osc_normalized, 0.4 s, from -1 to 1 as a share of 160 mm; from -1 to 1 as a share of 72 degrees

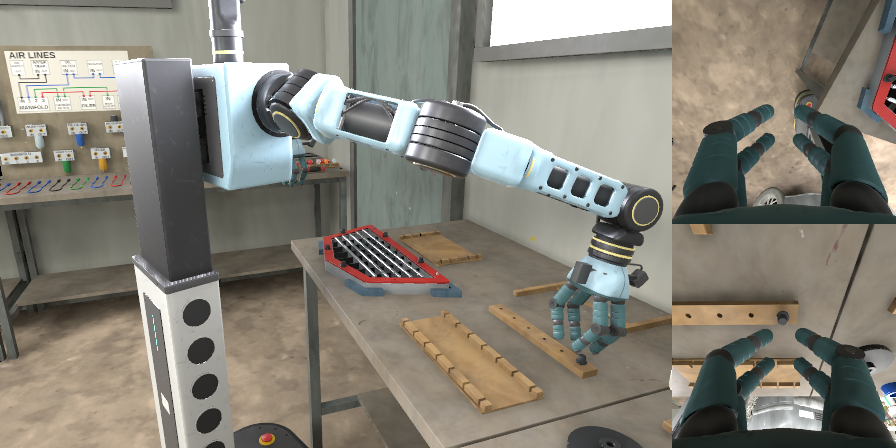R 309 -640 65, -25 9 -96, -34 -94 0, 22, tips 18 -19 131, 19 20 132, -19 19 131, -19 -19 131. L 398 321 163, 0 0 -100, 0 -100 0, 20, tips 19 18 131, 19 -18 131, -19 -18 131, -19 18 131. Base. Camera -404 -937 467, 59 76 -29, 79 -62 -2

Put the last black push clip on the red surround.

[0.001, 0.000, -0.002, 0.003, -0.005, 0.006, 0.60, 0.000, 0.000, 0.000, 0.000, 0.000, 0.000, 0.000, 0.000, 0.000, 0.000, 0.000, 0.000, 0.000, 0.000, 0.000, 0.000, 0.000, 0.000, 0.64, 0.000, 0.000, 0.000, 0.000, 0.000, 0.000, 0.000, 0.000, 0.000, 0.000, 0.000, 0.000, 0.000, 0.000, 0.000]
